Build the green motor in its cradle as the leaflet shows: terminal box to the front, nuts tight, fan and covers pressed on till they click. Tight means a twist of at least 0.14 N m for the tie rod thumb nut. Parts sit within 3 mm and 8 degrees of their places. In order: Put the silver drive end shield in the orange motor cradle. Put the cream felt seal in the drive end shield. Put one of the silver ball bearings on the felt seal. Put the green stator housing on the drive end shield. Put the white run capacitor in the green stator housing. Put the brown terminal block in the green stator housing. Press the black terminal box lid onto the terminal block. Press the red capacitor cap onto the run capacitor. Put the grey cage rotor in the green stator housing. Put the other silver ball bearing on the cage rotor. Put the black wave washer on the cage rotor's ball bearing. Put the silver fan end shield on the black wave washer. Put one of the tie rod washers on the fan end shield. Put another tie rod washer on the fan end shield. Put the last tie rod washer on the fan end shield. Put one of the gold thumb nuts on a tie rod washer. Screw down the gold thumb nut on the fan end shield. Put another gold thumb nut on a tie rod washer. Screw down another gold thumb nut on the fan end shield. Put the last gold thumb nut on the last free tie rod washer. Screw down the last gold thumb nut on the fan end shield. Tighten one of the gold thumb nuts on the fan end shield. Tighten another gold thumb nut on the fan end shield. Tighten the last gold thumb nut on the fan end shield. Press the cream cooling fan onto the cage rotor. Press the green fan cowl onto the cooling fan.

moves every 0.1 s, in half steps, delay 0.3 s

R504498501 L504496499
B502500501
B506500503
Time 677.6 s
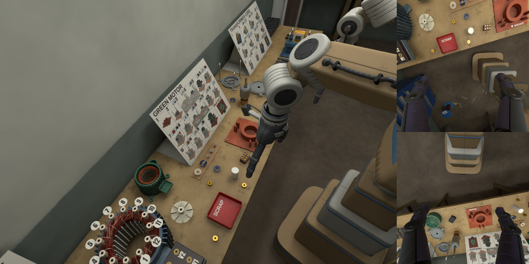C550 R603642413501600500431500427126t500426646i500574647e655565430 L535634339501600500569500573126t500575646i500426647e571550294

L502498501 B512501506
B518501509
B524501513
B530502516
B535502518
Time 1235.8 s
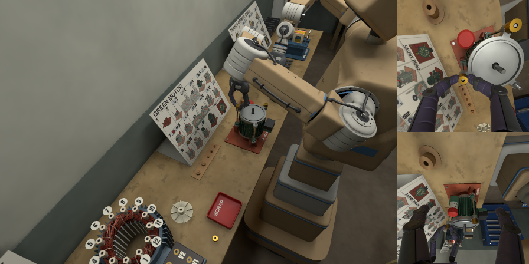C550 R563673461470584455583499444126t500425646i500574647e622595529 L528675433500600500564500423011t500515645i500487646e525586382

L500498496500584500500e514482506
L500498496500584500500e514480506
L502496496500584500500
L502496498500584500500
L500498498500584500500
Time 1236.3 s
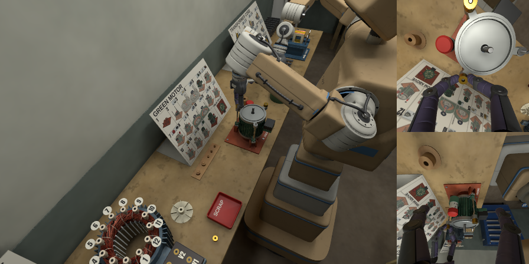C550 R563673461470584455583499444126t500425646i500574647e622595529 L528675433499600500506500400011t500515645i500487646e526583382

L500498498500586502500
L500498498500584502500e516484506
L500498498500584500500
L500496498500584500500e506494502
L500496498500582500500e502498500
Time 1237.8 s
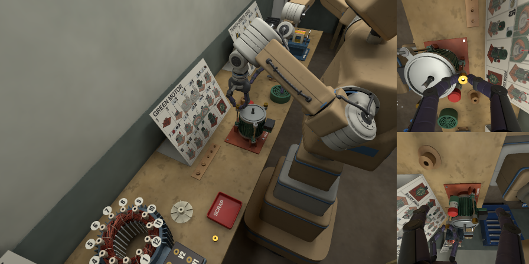C550 R563673461470584455583500444126t500425646i500574647e622595529 L527675433500600501425500567011t500515645i500487647e531576383

L502498498502584500500e500504500
L502496498502584500500e502500502
L502496498500584500500e498504502
L502498498500586500500i500513494e500502504
L504498498500584500500e498504502
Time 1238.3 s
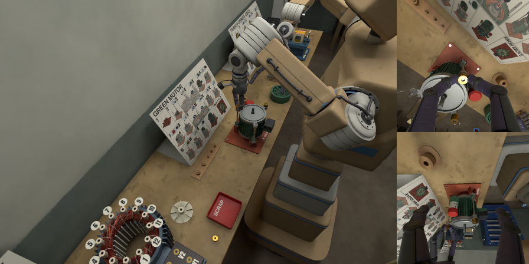C550 R563673461470584455583499444126t500425646i500574647e622595529 L528675434501600501492500600011t500515645i500487647e532576383

L504496498502584500500e502500502
L504496498502586500500e500502500
L502498498500586500500e498504502
L502498498500584500500e498506502
L502498498500584500500e498504502
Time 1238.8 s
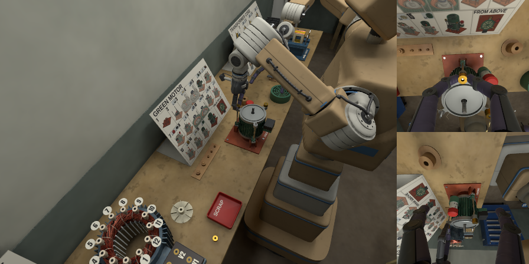C550 R563673461470584455583499444126t500425646i500574647e622595529 L528675434501600500563499578011t500514645i500486646e532576383

L502496496500584500500t500494498e500504500
L502496498500584500500
L502498498500574500500
L502496498500554500500
L502496498502534500500
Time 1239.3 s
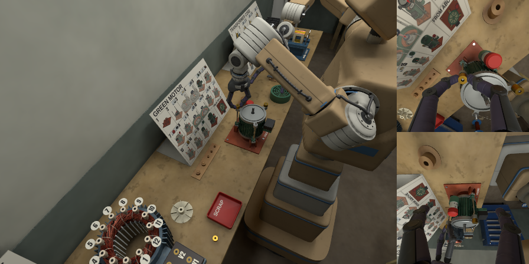C550 R563673461470584455583499444126t500425646i500574647e622595529 L528675434500600499599500513011t500515645i500487646e532576383

hold
hold
hold
Lt500495498i500510496
Lt500498500i500503499
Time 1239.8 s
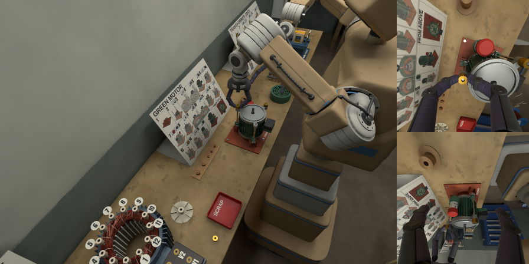C550 R563673461470584455583500444126t500425646i500574647e622595529 L528675434500600500598500478011t500515646i500487646e533574383

Lt500501500i500499500
Lt500503500i500497500
Lt500505500i500495500
Lt500506500i500494500
Lt500504500
L502498494t500503501i500498500
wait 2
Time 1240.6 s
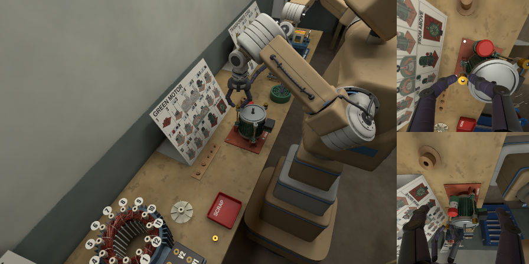C550 R563673461470584455583499444126t500425646i500574647e622595529 L528675434500600500598500478023t500520645i500480647e533574383

Lt500503501
hold
Lt500504501
L502500496500498500500
L502498496500486500500t500505501
L502498496500470500500t500504501
L502498496500438500500t500503501
L500500496500408500500
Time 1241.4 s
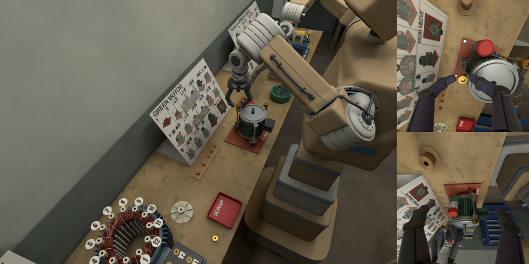C550 R563673461470584455583500444126t500425646i500574647e622595529 L528674434500600500598500482024t500520646i500479647e533574383

L500498496500394500500t500501500
L500498496500388500500t500499500
L502498496500388500500
L502498496500388500500
L502496498500390500500
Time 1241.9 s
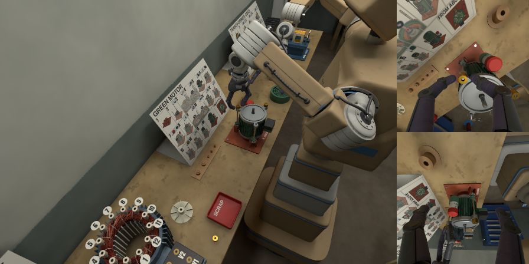C550 R563673461470584455583500444126t500425646i500574647e622595529 L528674434501600500583499556027t500522646i500479647e529579382

L500496498500388500500
L500498498500390500500
L502498496500390500500
L502498496500388500500e498508504
L502498498500388500500e502500506
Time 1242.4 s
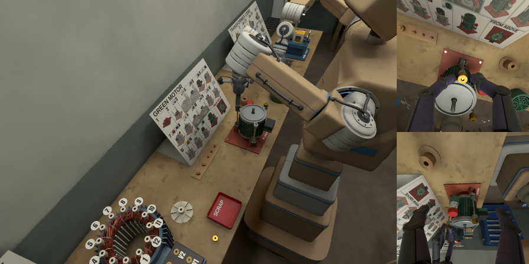C550 R563673461470584455583500444126t500425646i500574647e622595529 L528674434501600501498499600026t500522646i500479647e525585382

L504498498500388500500e504498506
L504498498500392500500e502506504
L502498496500390500500i500499500e502504502
L500498496500390500500e502500502
L500498496500388500500e500502502
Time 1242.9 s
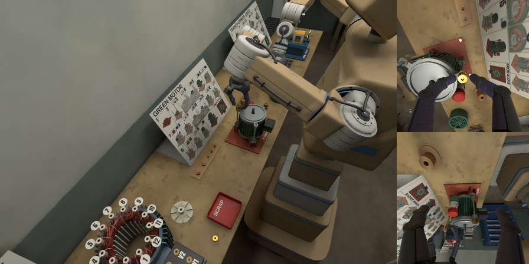C550 R563673461470584455583500444126t500425646i500574647e622595529 L528674434500600501415499552025t500522646i500480646e525586382

L502496498502388500500e502500502
L502498498502390500500e500502502
L502498496500390498500e502500502
L500496496500390498500e500504502
L500498496500390500500e500504502
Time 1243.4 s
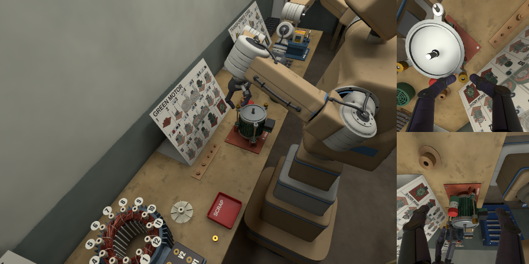C550 R563673461470584455583499444126t500425646i500574647e622595529 L528674433499600501406499467026t500522646i500479646e525586382

L502498496500388500500e500502502
L502498496500388500500e500502502
L502498496502390500500e500500500
L500498498502392500500e500504500
L500498496500420500500
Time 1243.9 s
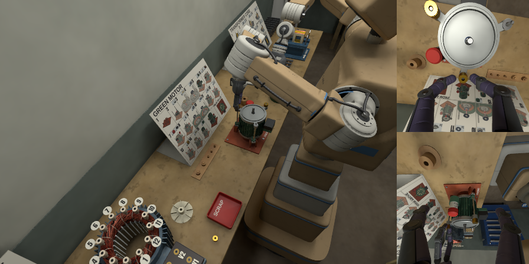C550 R563673461470584455583500444126t500425646i500574647e622595529 L528674433499600500485500401026t500522646i500479646e525586382

L500498496500452500500
L502500496500476500500
hold
L502500498
hold
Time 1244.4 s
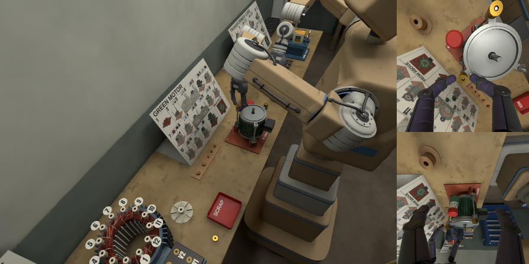C550 R563673461470584455583499444126t500425646i500574647e622595529 L528675433499600499546500411025t500521646i500479646e524587382

hold
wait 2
Lt500495500i500504500
hold
Lt500495500i500505500
Lt500495500i500505500
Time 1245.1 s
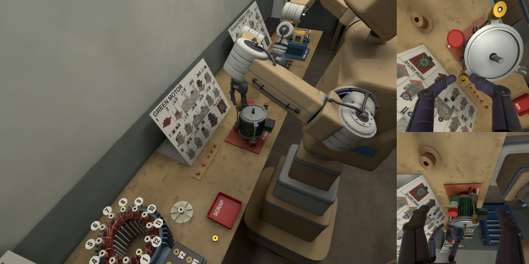C550 R563673461470584455583499444126t500425646i500574647e622595529 L528675433499600499546500411025t500521646i500479646e524587382

Lt500500499i500505500
Lt500501499i500505500
Lt500496499i500502499
L502498496t500491498i500506497
Lt500488496i500510495
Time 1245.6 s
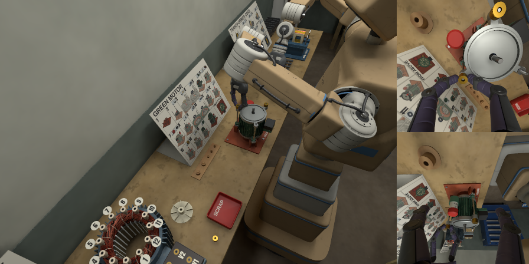C550 R563673461470584455583500444126t500425646i500574647e622595529 L528675433499600500546500411015t500517646i500486647e524587382

Li500512495
hold
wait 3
L500496498502514500500
L500496498500530500500
L502496498500554500500
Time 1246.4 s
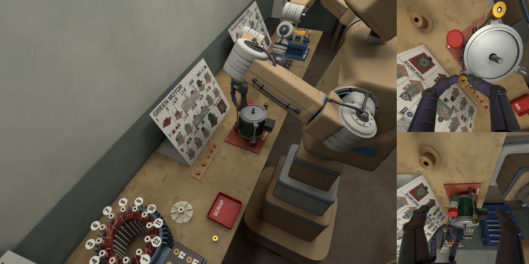C550 R563673461470584455583500444126t500425646i500574647e622595529 L528675433499600499546500411012t500514646i500486646e524588382

L502498498500574500500
L502498498500584500500
L502498498500586500500e510480502
L500498498502586500500e510478502
L502498498502584500500
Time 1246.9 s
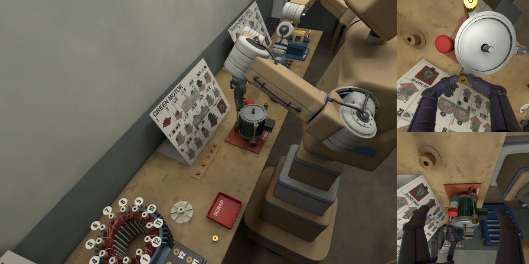C550 R563673461470584455583499444126t500425646i500574647e622595529 L528675433499600500506500400012t500514646i500486646e525586382

L502498496500584500500
L502498496500584500500
L502496498500586500500
L502496498500584502500
L502496498500584502500e516482506
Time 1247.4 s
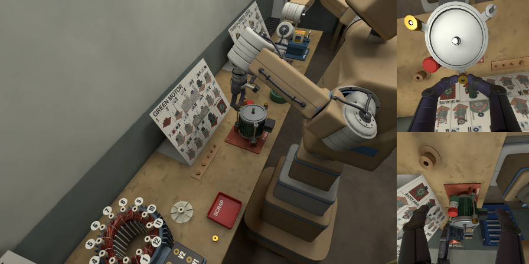C550 R563673461470584455583499444126t500425646i500574647e622595529 L528675433500600500429500429012t500514646i500486646e528580382

L502496498500584500500e516482506
L502496498500584500500e508494502
L502496498500584500500e504500500
L500496498500584500500e500502500
L500496498500586500500e500500502
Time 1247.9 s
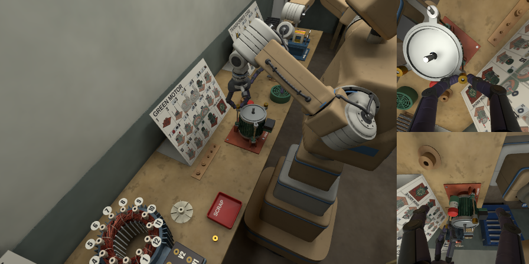C550 R563673461470584455583500444126t500425646i500574647e622595529 L528675433499600500400499497012t500514646i500486646e531577383

L500496496500584500500e498502500
L502498496500584500500e502500500
L502496496502584500500e500502500
L502496496502584500500e500500502
L502496496500584500500e498504502
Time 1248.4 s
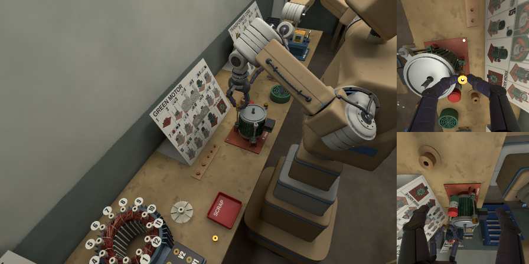C550 R563673461470584455583499444126t500425646i500574647e622595529 L528675434500600501426500567012t500514646i500486646e531576383

L502496496500584502500e502502504
L502496496500584502500e500502502
L502496496500586500500e502500502
L502496496500584500500e500504502
L502496496500584500500e502500502
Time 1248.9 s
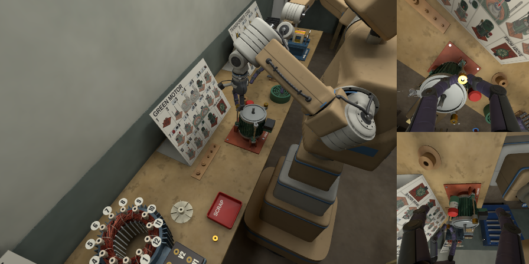C550 R563673461470584455583499444126t500425646i500574647e622595529 L528675434500600500492500600012t500514646i500486646e531576383

L502496496500584500500e500502502
L502496498500584500500e502500502
L500496498500584500500e498504502
L500496496500584500500e498504502
L500498496502586500500e496506500
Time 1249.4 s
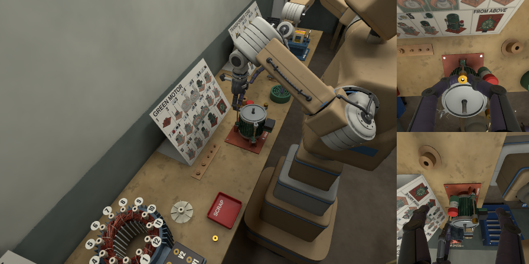C550 R563673461470584455583499444126t500425646i500574647e622595529 L528675434500600500563500578012t500514646i500486646e532576383

L500496496500584500500e504500502
L500496498500584500500
L500496498500582500500
L500496496500564500500
L500496498500544500500
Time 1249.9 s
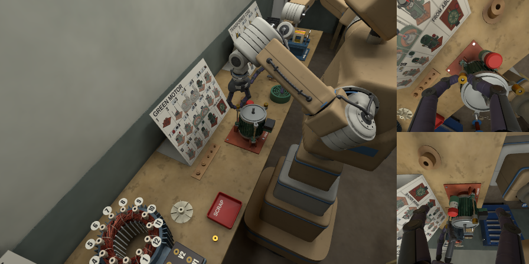C550 R563673461470584455583499444126t500425646i500574647e622595529 L528675433500600499598500521012t500514646i500486646e531576383

L500496498502522500500
L500496498502508500500
hold
hold
Lt500493498i500510496
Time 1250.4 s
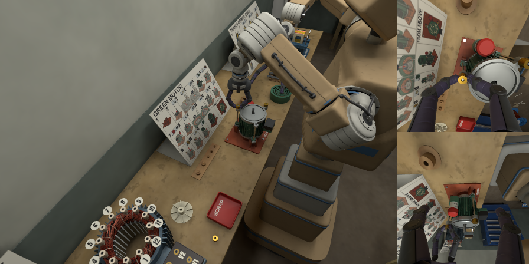C550 R563673461470584455583500444126t500425646i500574647e622595529 L528675433500600500598500478012t500514646i500486646e534574384

Lt500498499i500503499
Lt500501500i500499500
L502494496t500503500i500497500
L502496496t500504500i500495500
Lt500505499i500494500
Li500496500
L502498496t500504500
hold
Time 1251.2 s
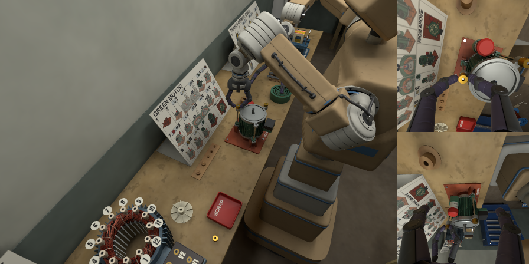C550 R563673461470584455583499444126t500425646i500574647e622595529 L528675434500600500598500479020t500518646i500481646e534574384

hold
Lt500502501
hold
hold
hold
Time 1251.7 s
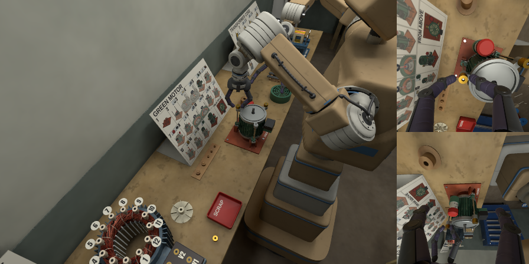C550 R563673461470584455583499444126t500425646i500574647e622595529 L528675434500600500598500479024t500520645i500479646e534574384

L502498496500488500500
L502496496500468500500
L502496496500436500500
L502498498500408500500
L502498498500394500500
L500498498500390500500
L502498498500390500500
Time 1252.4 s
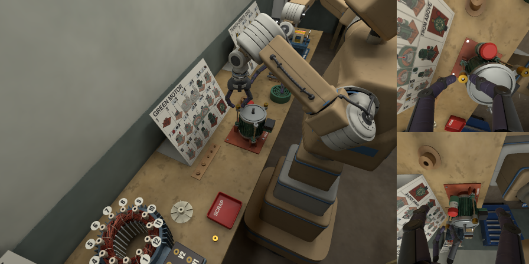C550 R563673461470584455583500444126t500425646i500574647e622595529 L528674433500600500600500503025t500521646i500479646e532575383

L502498496500390500500
L502498496500390500500
L500498498500390500500
L502498498500390500500
L502498496500388500500
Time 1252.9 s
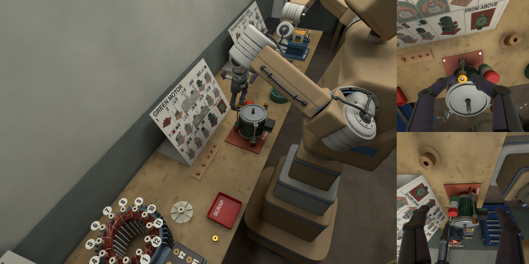C550 R563673461470584455583500444126t500425646i500574647e622595529 L528674434501600500554499584026t500522646i500479646e528580382

L502498496500388500500
L500498496500390500500e500506504
L502498496500390500500e504498506
L502496496500388500500e504496504
L502498498500388500500e504500504
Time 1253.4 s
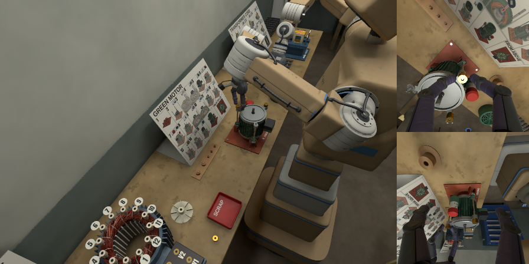C550 R563673461470584455583500444126t500425646i500574647e622595529 L528674434501600501450499587026t500522646i500479646e524586382

L500498498500392500500e502502504
L502498496500390500500e502500504
L502498496500388500500e500504502
L502498496500390498500e500504502
L502496498502388498500e500504502
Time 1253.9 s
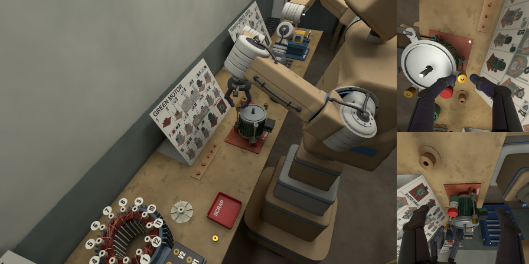C550 R563673461470584455583499444126t500425646i500574647e622595529 L527674433499600501401499516026t500522646i500480646e525586382

L502496498502390500500e502500502
L502498496500388500500e502500502
L502498496500390500500e502502504
L500496496500388500500e502500502
L502498496500388500500e500506502
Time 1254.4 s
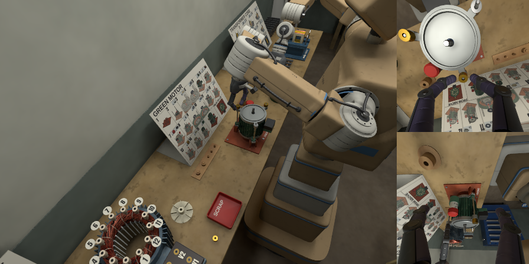C550 R563673461470584455583499444126t500425646i500574647e622595529 L528674433499600501440500420026t500522646i500480646e525586382

L502498496500394500500e500502502
L502498496502420500500e500502502
L500498496502452500500e500502500
L502500498502476500500
L502502498500492500500
